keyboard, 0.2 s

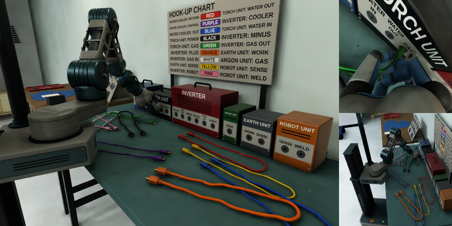R -86 333 1193, 51 75 43, 64 0 -77, 6, tips 0 -13 159, -14 0 124, 0 12 156, 24 0 95. Base. Camera 391, -1 28 96, 100 2 0

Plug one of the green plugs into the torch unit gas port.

> d1 x6 thumb 0 5 -3
